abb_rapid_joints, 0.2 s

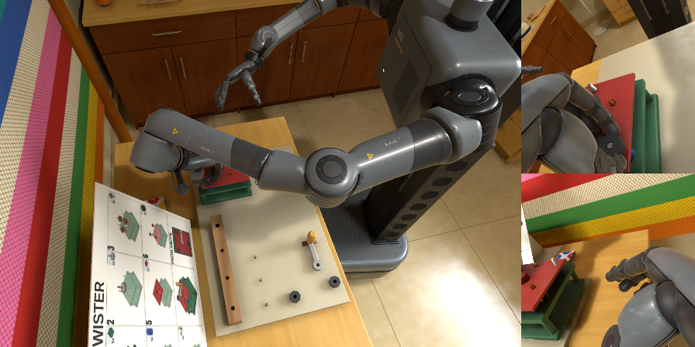R joints 20 70 -41 104 -65 23 -168, 526 -115 115, -9 80 -60, 100 9 -3, 96, tips 17 -13 122, 29 106 123, 6 107 125, -18 107 121. L joints 73 37 -59 54 113 -103 -106, 610 161 115, 0 -1 -100, 75 66 -1, 18, tips 17 -28 123, 25 -64 125, 6 -61 124, -14 -43 56. Torso joints 630. Base. Camera 508 615 827, -4 -55 -84, -100 4 2
T_ROB_R: MoveAbsJ [20.1,70.4,-41.2,104.0,-64.9,23.4,-168.4], vmax, fine, tool0;
T_ROB_R: g_MoveTo 96.0;
T_ROB_R: Set_thumb [16.9,-12.6,122.0];
T_ROB_R: Set_index [29.1,106.0,123.5];
T_ROB_R: Set_middle [5.6,106.9,124.6];
T_ROB_R: Set_ring [-18.0,106.8,121.1];
T_ROB_L: MoveAbsJ [72.5,37.3,-58.7,54.0,112.8,-103.2,-105.8], vmax, fine, tool0;
T_ROB_L: g_MoveTo 17.8;
T_ROB_L: Set_thumb [16.7,-28.2,123.1];
T_ROB_L: Set_index [25.0,-63.7,125.0];
T_ROB_L: Set_middle [5.6,-61.1,124.4];
T_ROB_L: Set_ring [-13.6,-43.3,56.5];
Set_torso [630.2];
Set_base [0.0,0.0,0.0];

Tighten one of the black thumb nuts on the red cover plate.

T_ROB_R: MoveAbsJ [20.1,70.4,-41.2,103.9,-64.8,23.5,-168.5], vmax, fine, tool0;
T_ROB_R: Set_thumb [16.8,-12.6,122.0];
T_ROB_L: MoveAbsJ [72.9,36.8,-59.0,53.5,112.2,-103.7,-106.5], vmax, fine, tool0;
T_ROB_L: g_MoveTo 3.1;
T_ROB_L: Set_thumb [18.3,-49.7,115.4];
T_ROB_L: Set_index [24.0,-48.8,120.2];
T_ROB_L: Set_middle [5.6,-53.3,121.3];
T_ROB_L: Set_ring [-13.5,-43.4,56.5];
Set_base [0.1,0.1,0.0];
